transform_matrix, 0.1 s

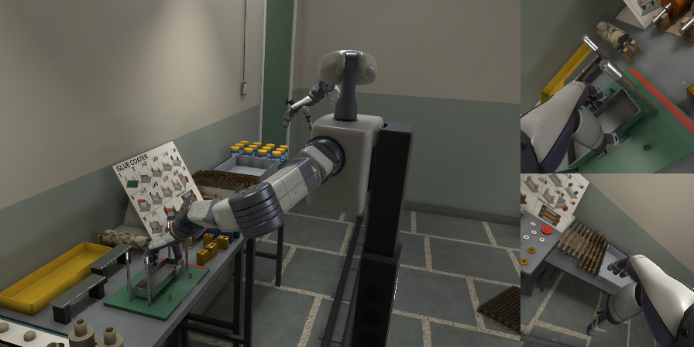R 340 -422 342, 0 0 -100, 100 0 0, 96, tips 15 -12 123, 21 106 124, 4 106 125, -13 107 122, -28 104 102. L 449 400 45, -1 5 -100, -100 1 1, 54, tips 15 -16 124, 21 -86 125, 4 -84 125, -12 -83 122, -28 -79 109. Base. Camera -233 1317 701, 37 -88 -30, -91 -40 4
right matrix: 0.000 1.000 -0.001 0.340 1.000 0.000 -0.001 -0.422 -0.001 -0.001 -1.000 0.342; gripper: 0.096; thumb: 0.015 -0.012 0.123; index: 0.021 0.106 0.124; middle: 0.004 0.106 0.125; ring: -0.013 0.107 0.122; little: -0.028 0.104 0.102
left matrix: -0.009 -1.000 -0.007 0.449 -0.999 0.009 0.049 0.400 -0.049 0.008 -0.999 0.045; gripper: 0.054; thumb: 0.015 -0.016 0.124; index: 0.021 -0.086 0.125; middle: 0.004 -0.084 0.125; ring: -0.012 -0.083 0.122; little: -0.028 -0.079 0.109
base: 0.000 0.000 0.000

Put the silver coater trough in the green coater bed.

right matrix: 0.000 1.000 0.000 0.340 1.000 0.000 0.000 -0.423 0.000 0.000 -1.000 0.342
left matrix: -0.010 -1.000 -0.007 0.449 -0.999 0.009 0.050 0.400 -0.050 0.007 -0.999 0.041; gripper: 0.040; thumb: 0.018 -0.046 0.116; index: 0.020 -0.067 0.123; middle: 0.004 -0.075 0.124; ring: -0.012 -0.079 0.121
